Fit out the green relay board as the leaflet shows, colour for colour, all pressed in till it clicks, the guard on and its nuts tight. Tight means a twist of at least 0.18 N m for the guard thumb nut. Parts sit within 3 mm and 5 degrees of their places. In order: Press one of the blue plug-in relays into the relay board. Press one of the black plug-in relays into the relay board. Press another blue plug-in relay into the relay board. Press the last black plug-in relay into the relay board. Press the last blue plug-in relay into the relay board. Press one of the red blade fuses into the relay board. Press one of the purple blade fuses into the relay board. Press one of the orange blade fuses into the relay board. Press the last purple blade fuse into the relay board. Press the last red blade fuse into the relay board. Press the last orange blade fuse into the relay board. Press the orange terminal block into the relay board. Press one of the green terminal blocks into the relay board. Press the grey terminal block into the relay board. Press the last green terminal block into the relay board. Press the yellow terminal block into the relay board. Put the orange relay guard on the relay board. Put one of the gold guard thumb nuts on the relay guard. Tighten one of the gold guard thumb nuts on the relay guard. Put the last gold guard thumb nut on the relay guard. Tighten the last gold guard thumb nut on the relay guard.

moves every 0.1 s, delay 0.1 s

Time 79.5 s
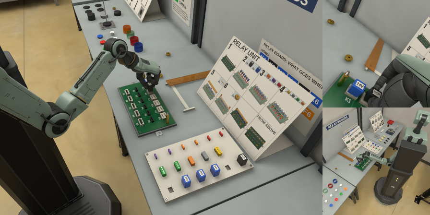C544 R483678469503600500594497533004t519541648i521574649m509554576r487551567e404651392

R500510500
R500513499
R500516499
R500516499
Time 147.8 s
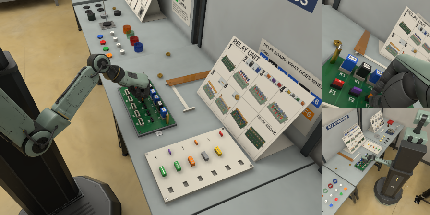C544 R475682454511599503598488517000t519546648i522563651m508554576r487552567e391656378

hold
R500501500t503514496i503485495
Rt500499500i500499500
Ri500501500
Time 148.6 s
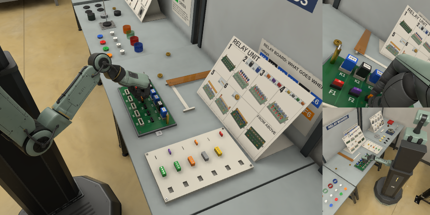C544 R475682454511599503598489517000t519543648i522563651m508554576r487552567e391656378

Rt501493500i498517499m500499506r500498506
Rt501492500i498514497m500498509r500497508
Rt500496501i499506500m500499505r500497508
R500497500t500501501i500498501m500500503r500499506
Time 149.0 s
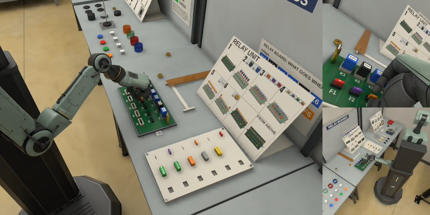C544 R475683454511599502598489517008t519537648i521576649m508552581r487550572e391656378

R500492500t500503500m500500503r500500504
R502487495t500503500i500497500m500500503r500500503
R505484487t500502500m500500503
R511485476499499501500i500499500m500500503
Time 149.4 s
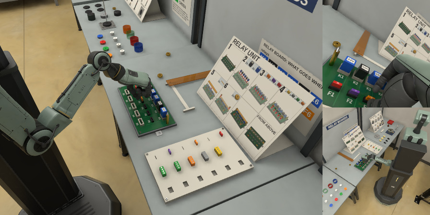C544 R475679453511599503598489517006t519538648i521574650m508552586r487548579e392656378

R516488464
R519491457500499501500m500500503
R519494454500499501500
R519497454
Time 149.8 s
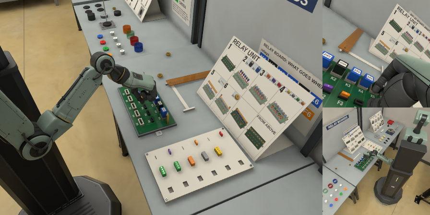C544 R482674439509600502598490519005t519539649i521573650m508552589r487548580e391657374

R520498454499500501500
R520500454499499501500
R519501454499499501500
R519501454
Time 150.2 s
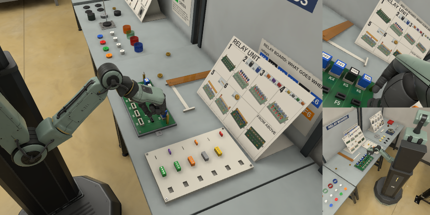C544 R490673418507600502598492521005t519539649i521573650m508552590r487548580e390657369

R520502454499500501500
R520505455499499501500
R519508456
R516512461499500500500
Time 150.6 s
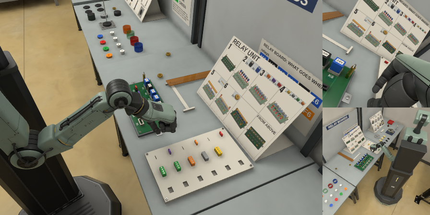C544 R499674397505600502597494522005t519539649i521573650m508552590r487548580e392657366

R512515472499500500500
R507517484
R502517494499500500500
R500513499
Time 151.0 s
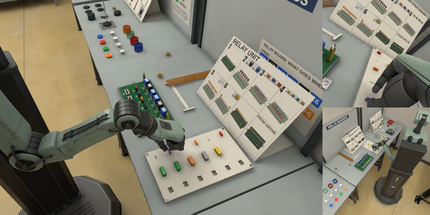C544 R504681384505600502597495523005t519539649i521573650m508552590r487548580e393657364

R499506500
hold
hold
hold
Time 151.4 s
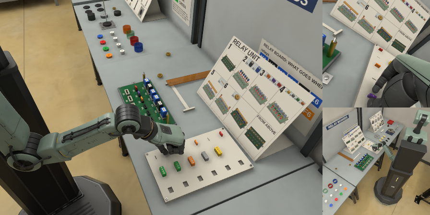C544 R504684384505600501597495523004t519539649i521573650m508552590r487548580e392657364

Rt500503500i500496500
Rt500505500i501495500
Ri501494500
Rt500505500i501494500
Rt500504500i500495500
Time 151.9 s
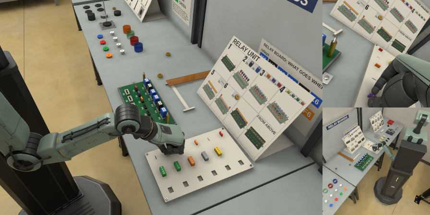C544 R504684384505600501597495523000t519543649i522569650m508552590r487548580e392657364

Rt500504500i501495500
Rt500503499i500496499m500501499
Rt501507497i502492496m500500497r500501497
Rt501511496i502488495m500499496r500500496
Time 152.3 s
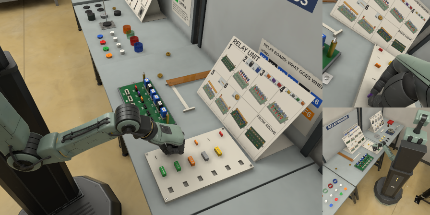C544 R504684384505600501597495523000t519545649i522566651m508552590r487548580e392657364

R500501500i502490495m500500496
R500497500t501512496i501488496m500500496r500500497
R500492500i502488496m500500496r500500497
R498486505m500500496r500500497
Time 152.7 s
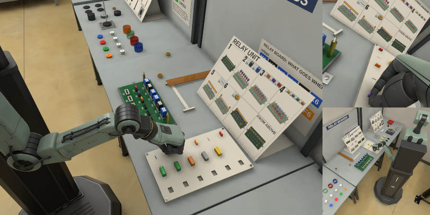C544 R504684384505600501597495523000t519546648i522565650m508552585r487548575e392657364

R494481515t502511497m500500496r500501497
R489481527500500500500m500500496r500501497
R483485539500500499500
R480489546m500501497r500501497
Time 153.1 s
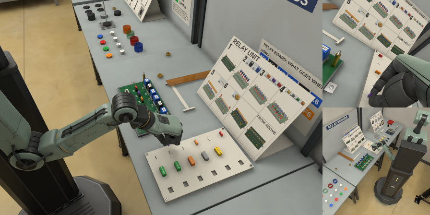C544 R501676391505600501597495523000t519546648i522565651m508552580r487549572e393657365

R479492548501500499500
R479494548
R479496548m500501499r500501498
R479498549501500499500
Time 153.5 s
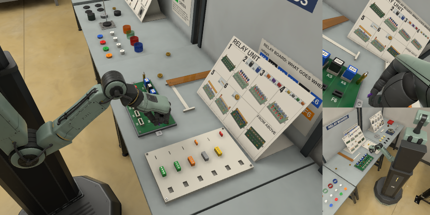C544 R493673409507600501597493522000t519546648i523565651m508553577r487550569e391657368

R479500549
R479503547
R480507545501499500500
R485511535501499499500
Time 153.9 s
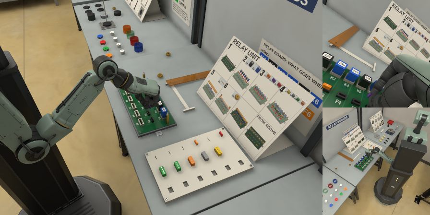C544 R484672431509600501597491522000t519546648i523565651m508554576r487551567e391657372

R491514520
R496513509
hold
hold
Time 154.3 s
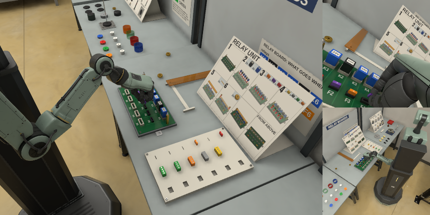C544 R479678444510600502597490522000t519546648i523565651m508554576r487551567e391657374

hold
hold
R500501499
R500503499500500501500
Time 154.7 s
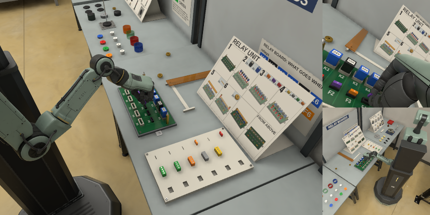C544 R479678444510600502597490522000t519546648i523565651m508554576r487551567e390657374

R500506500
R500507500
R500507500
R500506500
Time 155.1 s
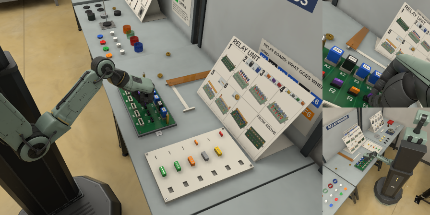C544 R479681444509600502597491522000t519546648i523565651m508554576r487551567e390657374

R500505500
hold
hold
Rt504517494i503481492r500500501
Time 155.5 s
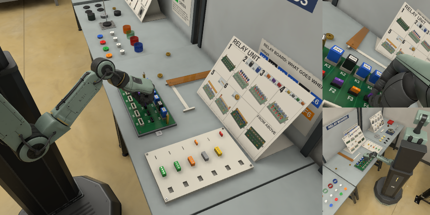C544 R479681444509600502597491522000t519547648i523565651m508554576r487551567e390657373

Rt505526489i505473487
R499506500500502499500i505472487
R499508500501504497500t505526489
R498510499500503496500
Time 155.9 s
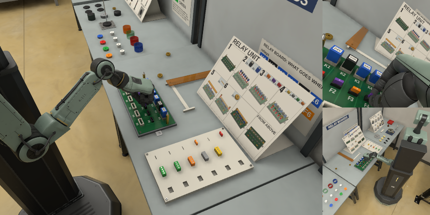C544 R479682444511599503597489520000t519547648i522564650m508554576r487551568e389657373

R498511499500502497500r500501499
R499509500500501498500
R500506499500500500500
R501504499499500503500
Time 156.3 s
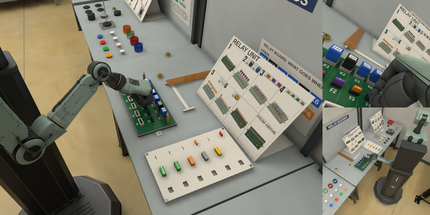C544 R478683444515599503597484518000t519548648i522565650m508554576r487552567e387657371

R501500500499500504500
R501500500499500503500
hold
hold
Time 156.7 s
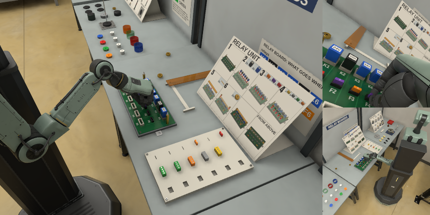C544 R479683444511599502598489518000t519547648i522565650m508554576r487552567e389657373

Rt504519493i504479491
Rt501507498i501492498
Rt500499500i500501500
hold
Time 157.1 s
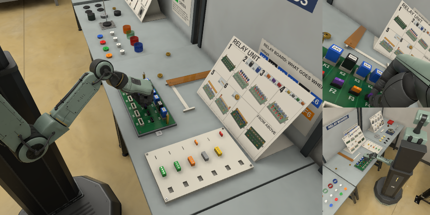C544 R479682444511599502598489518000t519547648i522566651m508554576r487552567e389657373

Rt500499500
Ri500500499
Rt500498500i499503500
Rt501493500i499508500m500499503r500498503
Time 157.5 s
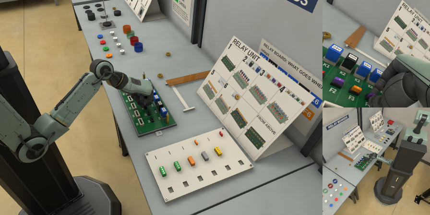C544 R479683444511599502598489518000t519545648i522567650m508554576r487552567e389657373

Rt501492500i499508500m500497505r500497507
Rt501495500i500504500m500499509r500497508
Rt500499500i500501500m500501506r500498508
Rt500501500i500499500m500500504r500499506
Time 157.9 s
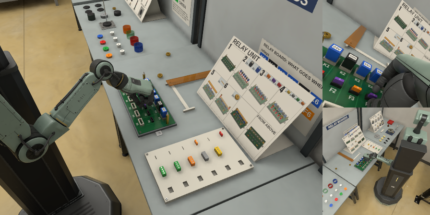C544 R479683444511599502598489518006t519538648i521574650m508552583r487549574e389657373

R500497500m500500503r500500504
R500486500m499500503
R502474499
R508472496m500500503
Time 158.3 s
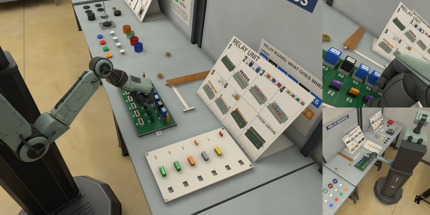C544 R479679444511599502598489518005t519539648i521573650m508552587r487548579e389657373

R517476492m500500502
R530483485499499501500
R540488480
R544494478500500501500
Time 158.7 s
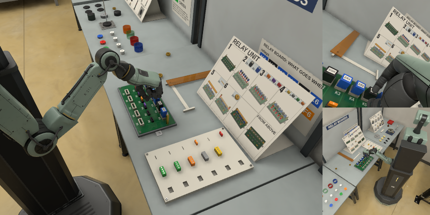C544 R489669439510599502598489519005t519539648i521573650m508552589r487549579e396656377

R544497478500500501500
R544499477500499501500
R544501477
R544503477
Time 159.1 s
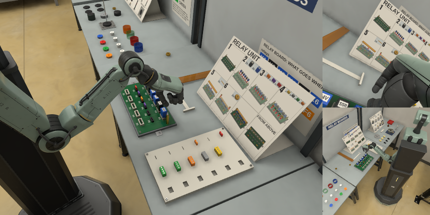C544 R508668429508600502598492520005t519539648i521573650m508552589r487549579e407653379

R545504478499500500500
R545505478499499501500
R544506478
R543508478
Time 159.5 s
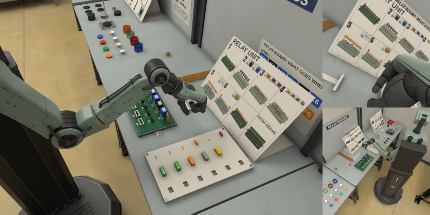C544 R526670420506600501598494521005t519539648i521573650m508552589r487549579e420649379

R543509478500500500500
R543511478500499500500
R541514480
R531517485500500500500
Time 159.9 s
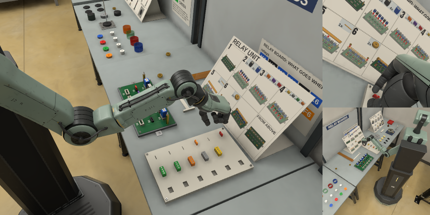C544 R547675408505600501597495523005t519539648i521573650m508552589r487549579e434642377

R521518490
R510518495
R502517499
R499511501
